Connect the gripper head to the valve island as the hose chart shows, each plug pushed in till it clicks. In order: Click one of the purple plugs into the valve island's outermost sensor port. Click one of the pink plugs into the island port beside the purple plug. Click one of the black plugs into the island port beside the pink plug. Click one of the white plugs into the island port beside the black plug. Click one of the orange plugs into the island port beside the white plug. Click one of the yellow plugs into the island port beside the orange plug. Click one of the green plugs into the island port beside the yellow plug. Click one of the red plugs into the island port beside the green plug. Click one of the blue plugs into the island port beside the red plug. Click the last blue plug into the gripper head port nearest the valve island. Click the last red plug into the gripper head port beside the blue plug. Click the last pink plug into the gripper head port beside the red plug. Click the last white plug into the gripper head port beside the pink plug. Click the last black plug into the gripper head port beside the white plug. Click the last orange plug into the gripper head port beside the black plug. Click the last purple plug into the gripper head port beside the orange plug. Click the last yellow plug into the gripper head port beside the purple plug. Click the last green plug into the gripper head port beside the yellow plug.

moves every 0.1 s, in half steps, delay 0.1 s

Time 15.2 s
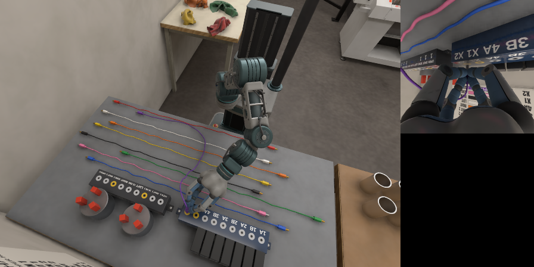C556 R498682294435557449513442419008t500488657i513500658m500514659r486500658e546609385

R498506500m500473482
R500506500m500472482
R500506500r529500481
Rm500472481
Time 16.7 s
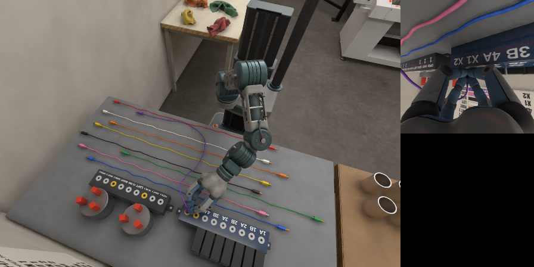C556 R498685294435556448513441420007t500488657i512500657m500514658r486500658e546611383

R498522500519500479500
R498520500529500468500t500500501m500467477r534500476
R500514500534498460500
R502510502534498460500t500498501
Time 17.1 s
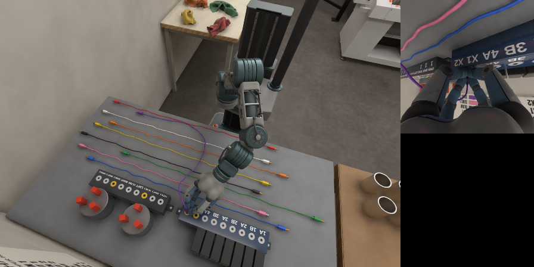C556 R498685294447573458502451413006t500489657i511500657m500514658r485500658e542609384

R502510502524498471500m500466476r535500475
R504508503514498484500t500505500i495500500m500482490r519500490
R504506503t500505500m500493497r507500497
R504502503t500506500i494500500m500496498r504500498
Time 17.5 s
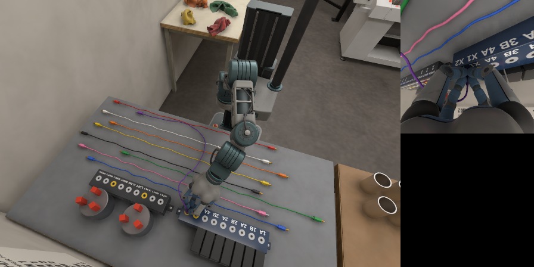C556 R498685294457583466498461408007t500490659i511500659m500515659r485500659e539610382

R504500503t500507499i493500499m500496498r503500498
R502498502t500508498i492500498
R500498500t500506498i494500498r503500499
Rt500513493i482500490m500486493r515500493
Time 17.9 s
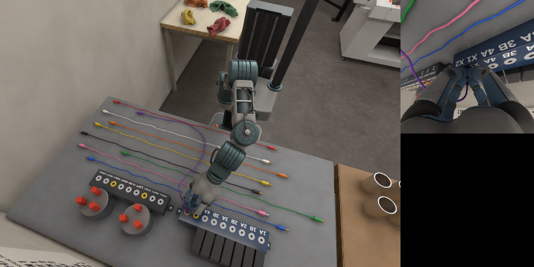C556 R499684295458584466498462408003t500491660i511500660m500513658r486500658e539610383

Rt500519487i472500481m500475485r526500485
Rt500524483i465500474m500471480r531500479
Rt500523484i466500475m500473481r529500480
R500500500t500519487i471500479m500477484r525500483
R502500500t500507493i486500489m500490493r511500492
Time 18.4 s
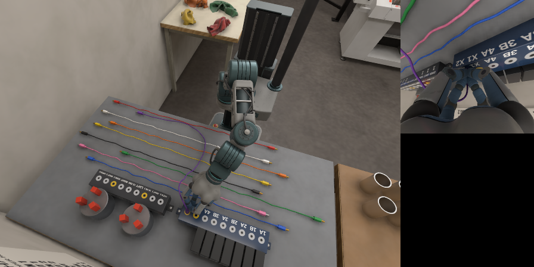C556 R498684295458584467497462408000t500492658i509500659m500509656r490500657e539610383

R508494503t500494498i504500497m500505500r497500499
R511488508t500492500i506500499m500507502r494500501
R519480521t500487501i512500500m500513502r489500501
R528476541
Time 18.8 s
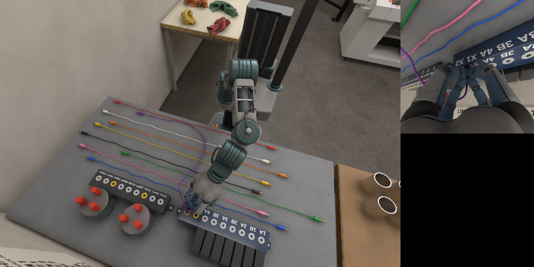C556 R500683295458584466498462408007t500487657i513500657m500513656r486500656e540609384

R548468560t500494500i507500500
R570462573
R591462570t500501500m500501500
R606466560t500501500
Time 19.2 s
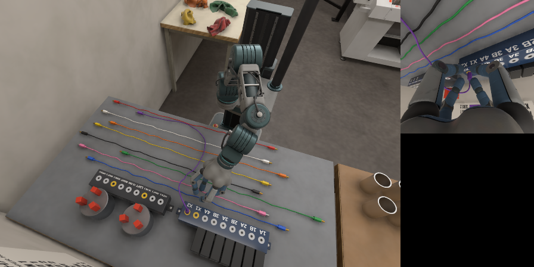C556 R512676309458584466498461408027t500477658i523500658m500523658r478500657e545599399

R607476540503504494500m500499500
R598484520504510486500
R586494504508520473500
R584500492508530457500e504512472
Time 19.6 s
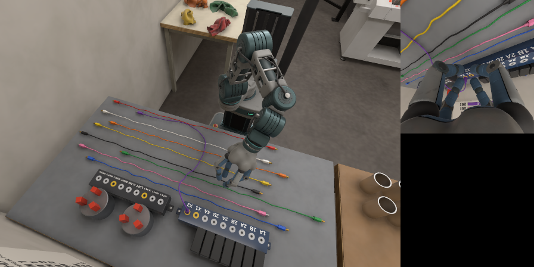C556 R533671316462587468491463408025t500478658i523500658m500522657r477500657e551597402

R578504481510536443500
R568506476509540437500
R557508472509540439500
R548510473509538441500
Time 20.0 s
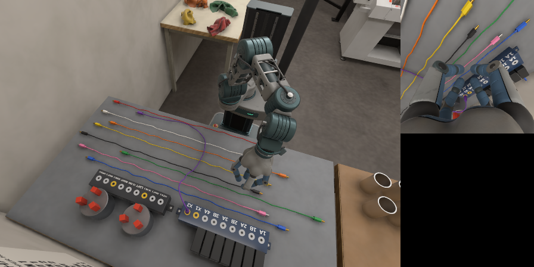C556 R548672313487597479460476412025t500478658i523500658m500522657r477500657e549600397

R539514471509536441500i499500500
R535520469509538437500
R533524464510540433500
R532530460510540431500
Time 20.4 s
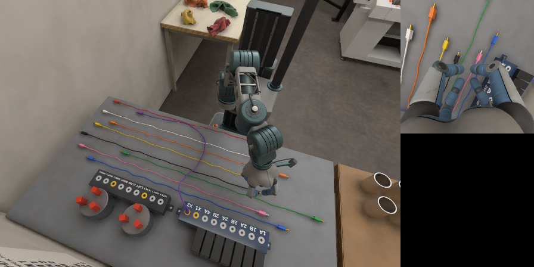C556 R560675306527595484430508429025t500478658i522500658m500522657r477500657e537608383

R526532457510538435500
R517534456508532445500
R506532458504524460500
R499530464501514478500
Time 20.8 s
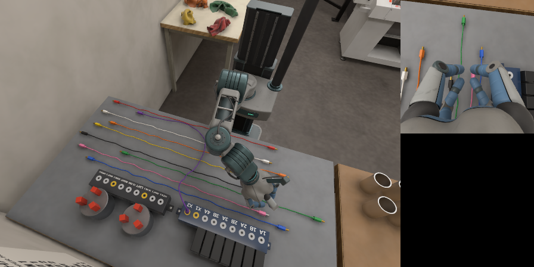C556 R566681297558579478424542450025t500478658i522500658m500522657r477500657e529619373

R498522473499506490500
R498512486
hold
hold
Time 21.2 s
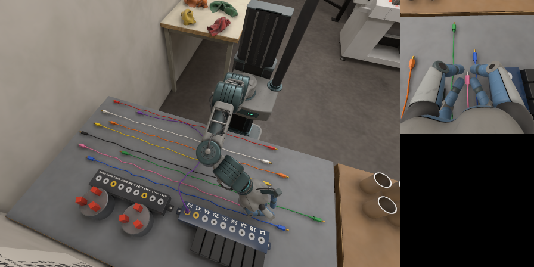C556 R565685292562575476425547453025t500478658i522500658m500522657r477500657e528624370

hold
R500516500
R500534502
R498542502500498500500
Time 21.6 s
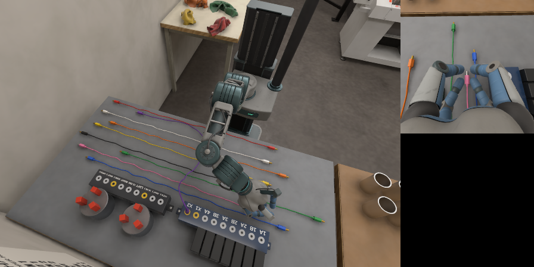C556 R565687292562574476425547453025t500478658i522500658m500522657r477500657e528624370

R498542500
R500534500
R500524500
R500512500
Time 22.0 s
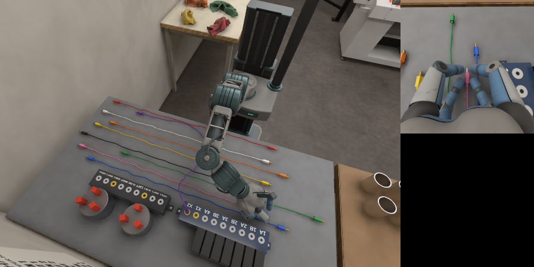C556 R565695292563574476426547452025t500478658i522500658m500522657r477500657e527626369

hold
hold
Rt500505500i495500500m500495500r504500500
hold
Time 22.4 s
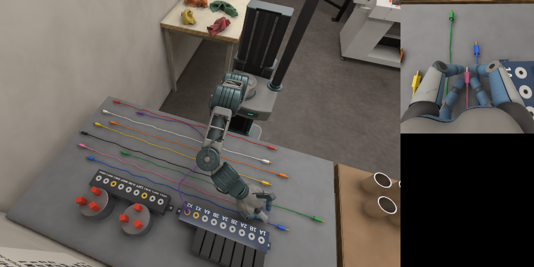C556 R565696292563574476426547452025t500478658i522500658m500522657r477500657e527626369

Rt500505500i495500500m500495500r505500500
Rt500505500i495500500m500494500r505500500
Rt500505500i495500500m500494500r506500500
Rt500506500i495500500m500493499r506500499
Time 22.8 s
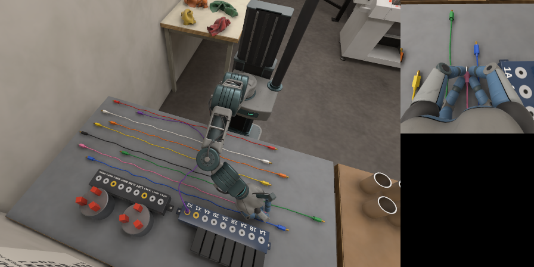C556 R565696292562574476426547452014t500485658i516500658m500518659r481500658e527626369

Rt500506500i494500500m500491499r508500499
Rt500506500i494500500m500490498r509500499
Rt500505499i494500499m500489497r509500498
Ri494500499m500489497r511500497
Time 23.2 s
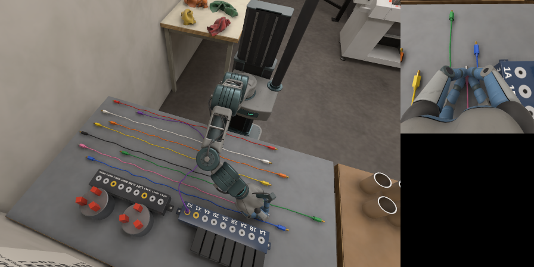C556 R565696292562574476426547452007t500490659i512500659m500516661r482500661e527626369

Rr512500497
R502500500t500506497i491500496m500487494r513500494
Rt500507497i491500495
R502500498t500504497i494500496m500489494r511500494
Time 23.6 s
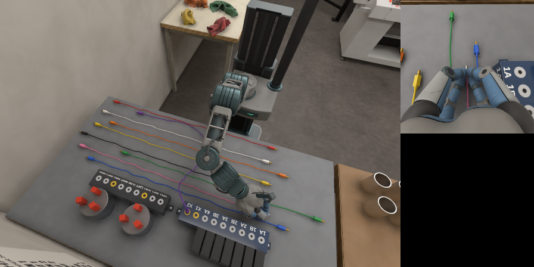C556 R565695292562574476426547452006t500490659i511500660m500516662r483500661e527626369

Rt500499498i499500497m500495496r506500496
Rt500496499i502500498m500498497r504500498
Ri502500499r504500498
Rm500497497r505500497
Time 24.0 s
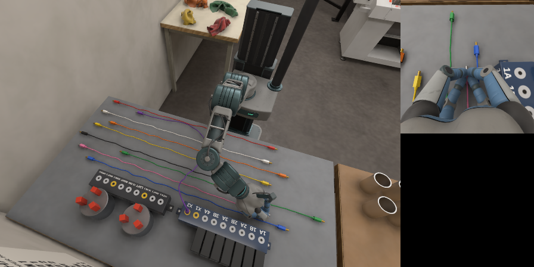C556 R565695292563574476426547452008t500488658i513500658m500515659r484500659e528626369

R500500500m500496497
R498494500m500495497r506500497
R498488500i499500500m500494497
R498478502t500501500r507500497
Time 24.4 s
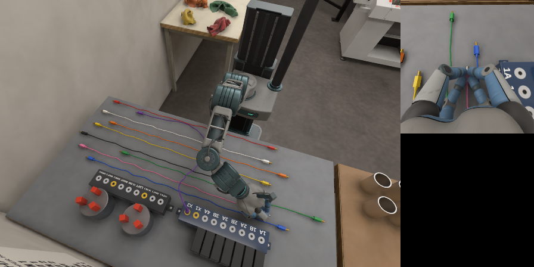C556 R565695292562574476426547452009t500487658i513500658m500515658r485500659e528626369

R498470502m500493497
R498464502m500492497r508500497
R496466501m500492496r509500496
R500478502m500491496
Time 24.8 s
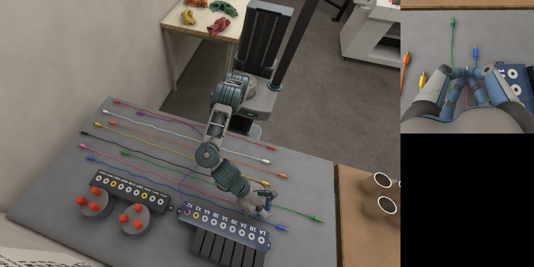C556 R565689292562574476426547452009t500488658i513500658m500515659r485500659e528625370

R500492500r510500495
Rm500490496
Rm500489495r511500495
Rr511500495
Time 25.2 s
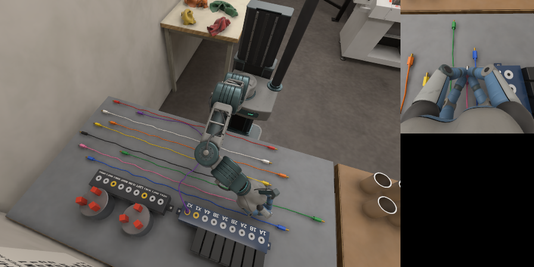C556 R564687292562574476426547452008t500488658i513500658m500515659r485500659e528624370

Rm500488494r512500494
R498496502500500502500
R486484502499496510500m500487493r513500493
R471472502497490520500
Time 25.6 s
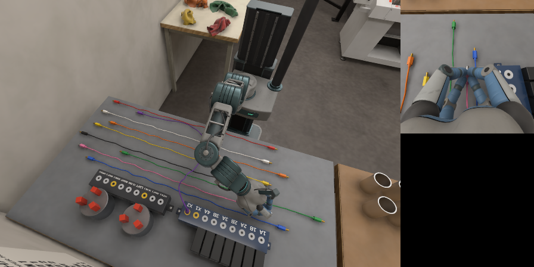C556 R564686293562575476425546452008t500488658i513500658m500515659r485500659e528624370

R457466502495484536500m500486493r514500493
R449466503493480547500e528498486
R449470503493478549500m500485492r515500492e541482496
R456476498493480547500e553456510
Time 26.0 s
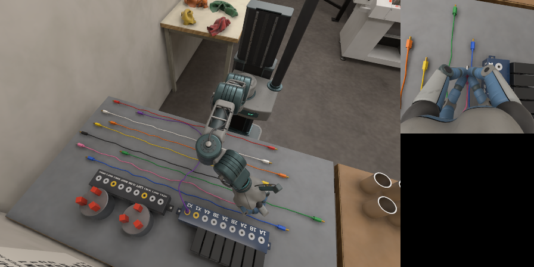C556 R554679293542588479422523441008t500488658i513500658m500515659r485500659e532623369

R456478498495480548500m500484492e576430533
R453478501495478550500r516500491e603428543
R453480503493478551500m500483491
R451484503492478553500r517500491
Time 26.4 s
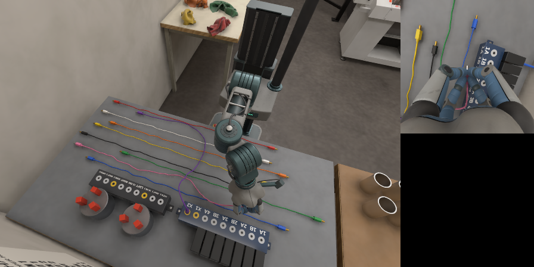C556 R544676293515597479430496429008t500488658i513500658m500514659r485500659e549610375

R447486504492478557500m500483491
R447488504493478560500m500482490r518500490
R447492506493476562500
R445496506493476562500m500482490
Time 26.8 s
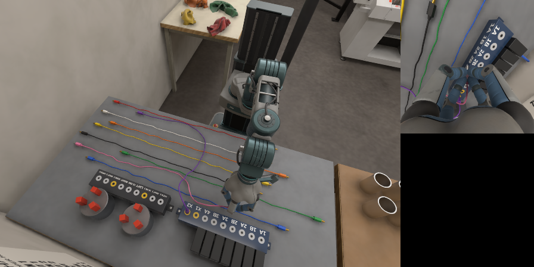C556 R532673293483595472449468420007t500488658i513500658m500514658r486500658e564606380

R443500504493478562500m500481490r519500490
R445504502493478560500r519500489
R443508502491476559500m500481490r520500489
R443514502492476557500m500480489
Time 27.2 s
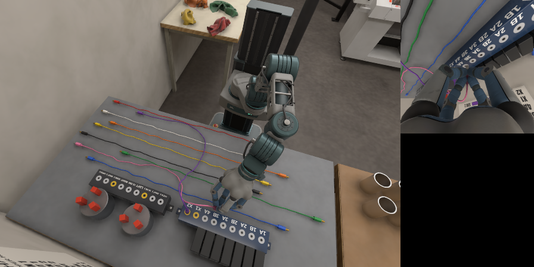C556 R520673293453579462481449416007t500488658i513500658m500514658r485500659e571603383

R448520498493480551500r521500488
R456526498495486538500
R464530497497490522500m500480488r521500487
R474530496499496510500m500479488r522500487
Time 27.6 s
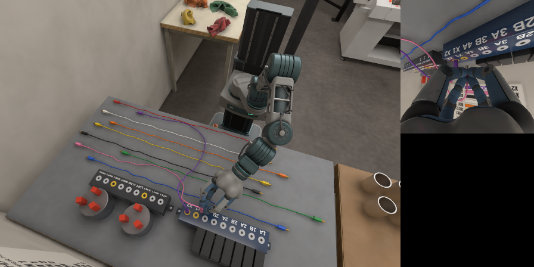C556 R509677292437560451509443418007t500488658i513500658m500514658r486500658e570605381

R484524496
R494514497500500502500m500479487r523500486
Rm500478487
hold
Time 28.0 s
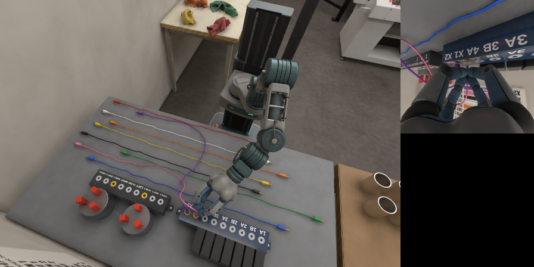C556 R506681291435558450512443418007t500488658i513500658m500514658r486500658e569606379

Rr524500486
Rm500477486r524500485
R500502502498500500500r525500485
R500506502494500501500
R498508500m500476485r526500484
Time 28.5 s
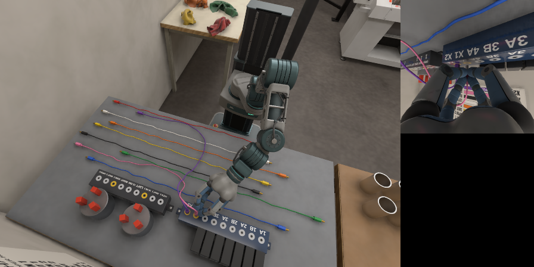C556 R506681291435557450512442419007t500488658i513500658m500514659r486500658e569606379

R498508500498500502500
R498506500
Rm500475484r527500483
R500504500
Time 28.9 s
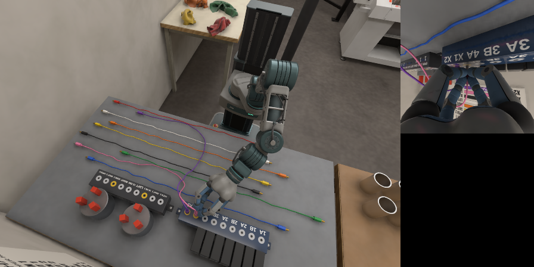C556 R506683291435556449512441420007t500488658i513500658m500514659r486500658e569607379

R500506500m500474484
Rm500474483r528500482
hold
Rm500473483r529500482
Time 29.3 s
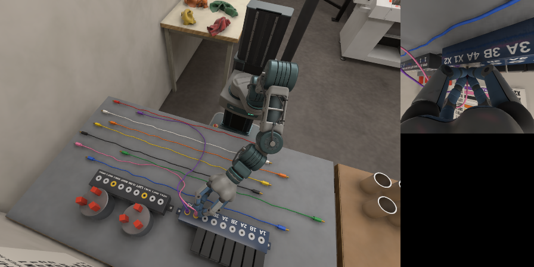C556 R506684291435556449512441420007t500488658i513500658m500514659r486500658e569607378

Rm500473482r529500481
hold
R500504500m500472482r530500481
R500508500m500472481r530500480
R500514500
R502520500m500471481r531500480
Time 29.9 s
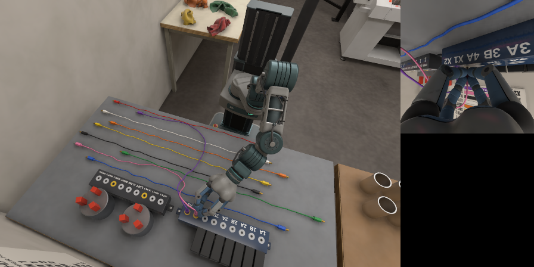C556 R506684291434555448513440421007t500488658i513500658m500514658r486500658e569608378

R502524502502500498500m500471480r531500479
R502522502505500495500
R500524502512500488500m500470480r532500479
R500522500522500475500m500470479r532500478
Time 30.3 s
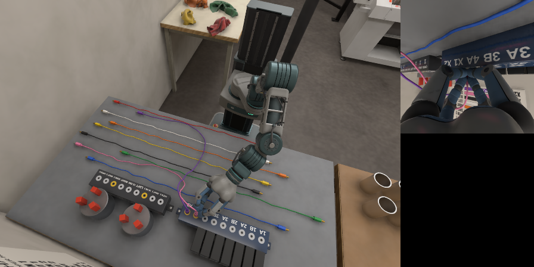C556 R506685291436557449511441420006t500489657i512500657m500514658r486500658e568608377

R500520500530500464500
R500514500534498459500i501500500r533500477
R502510502534498462500m500469478
R504508503524498473500m500468478r534500477
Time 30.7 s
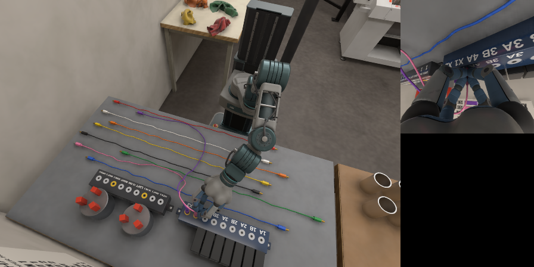C556 R506685291452579462499457410007t500488657i512500657m500515658r485500658e561608377

R504508503512498486500t500505500i495500500m500486492r515500492
R505506505i495500500m500494497r506500497
R505502505t500506500i494500500m500496499r503500499
R504498503t500504498i495500497m500493497r508500497
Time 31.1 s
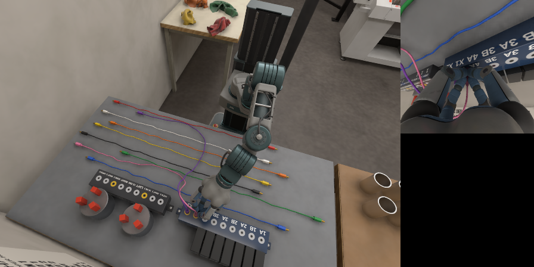C556 R506685292457584466497461408006t500490659i511500659m500516659r485500659e559608377

Rt500512493i483500490m500480490r521500490
R500498500t500520487i472500481m500472483r529500482
Rt500522486i468500478m500470480r531500479
R498498500m500472481
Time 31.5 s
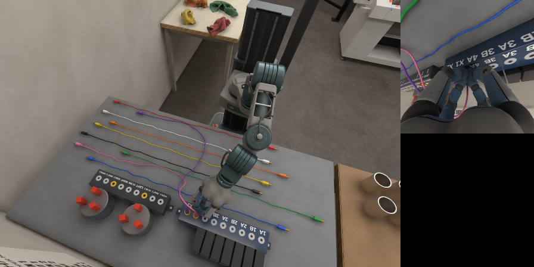C556 R507685292458584466497462408000t500492658i510500658m500509656r490500657e559608377

hold
hold
R500500502t500516489i475500483m500478485r523500484
R502498502t500503496i492500493m500493495r508500494
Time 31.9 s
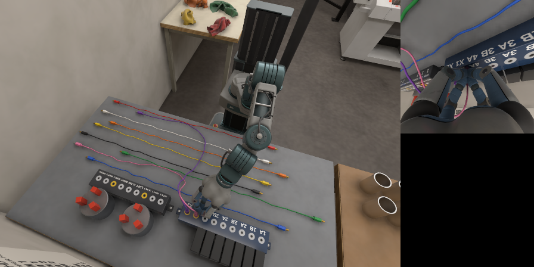C556 R507684292458584466497462408000t500492658i510500658m500509656r490500657e559608377

R505494505t500492499i506500498m500507500r494500499
R511486508t500495500i505500500m500505501r496500500
R522474515500502498500t500487501i512500501m500512501r488500501
R539460524t500490501i510500501r490500501
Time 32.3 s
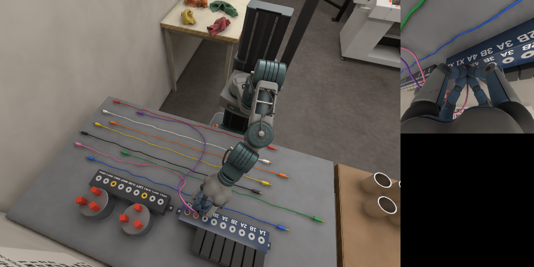C556 R509681294458584466496462408013t500483657i516500657m500516657r484500657e561606379

R556456530504508486500t500493500i507500500
R568458534506518471500r498500500
R576468533509530453500
R586476533509538441500t500501500
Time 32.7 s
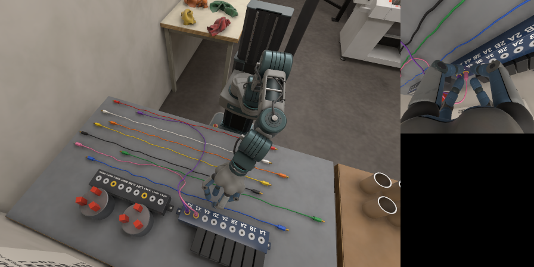C556 R523673301471592473478467408027t500477657i523500657m500523657r477500657e564602385

R584486530511540437500i499500500
R575496529511538439500
R567504526511536439500e421506501
R563510525511536439500e402512492
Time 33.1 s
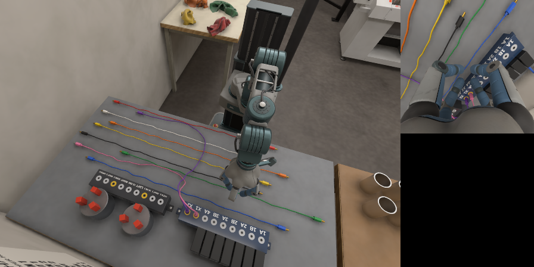C556 R541672306506598483444489418026t500478657i522500657m500523657r477500657e556602386

R561518527511538437500e405520486
R565526528510540433500
R567534526510540431500
R556540520510538435500
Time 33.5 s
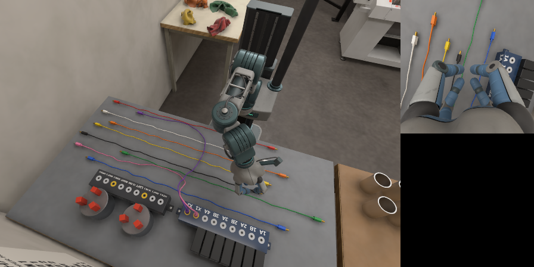C556 R556676311542589482425523438026t500478657i522500657m500523657r477500657e542604385

R544544517508532445500
R527540510505520462500
R513532506503510478500
R504520503
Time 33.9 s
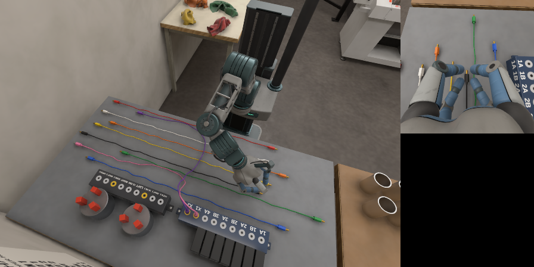C556 R563683313561576477426545451026t500478657i522500657m500523657r477500657e537606385

hold
R500500500
hold
hold
R500512500
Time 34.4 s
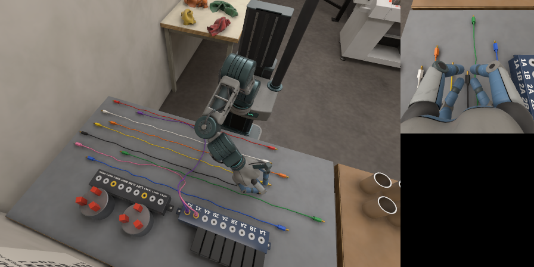C556 R563685313563574477426547452026t500478657i522500657m500523657r477500657e536607384

R500528500
R500540498
R500544498
R500538500
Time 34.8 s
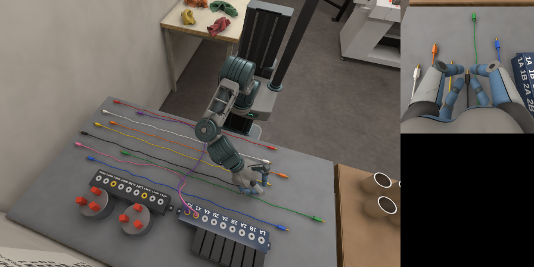C556 R563691313563574477427547451026t500478657i522500657m500523657r477500657e535609381

R500528500
R500516500
hold
hold
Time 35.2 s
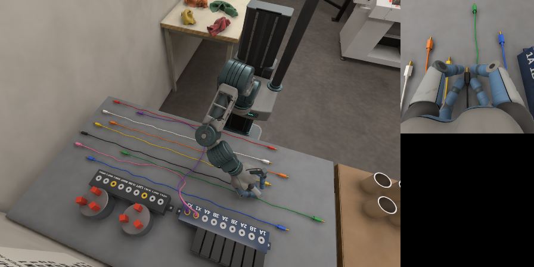C556 R563696313563574477427547451026t500478657i522500657m500523657r477500657e535610380

Rt500502500i498500500m500498500r502500500
Rt500505500i495500500m500496500r505500500
Rm500496500
Rt500505500i495500500m500495500r505500500
Rt500505500i495500500m500495500r505500500
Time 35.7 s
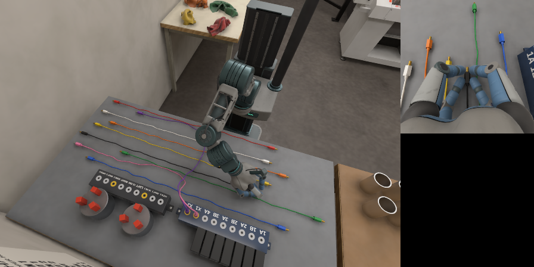C556 R563696313563574477426547452019t500482657i518500657m500520658r481500658e535610380

Rt500505500i495500500m500494500r506500500
Rt500505500i495500500m500494499r507500499
Rt500505500i495500500m500492499r508500499
Rt500505500i495500500m500491498r509500498
